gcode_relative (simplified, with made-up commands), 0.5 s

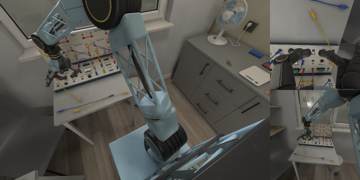R 682 332 128, 3 6 -100, 5 100 6, 21, tips 0 -24 158, 30 124 157, 0 21 160, -30 124 157. Base. Camera 5 169 693, 54 -27 -80, -46 -89 0

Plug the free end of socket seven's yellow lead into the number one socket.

G91 G1 X-10.8 Y-9.6 Z0.1 A-0.1 B0.5 C0.3 S21.3
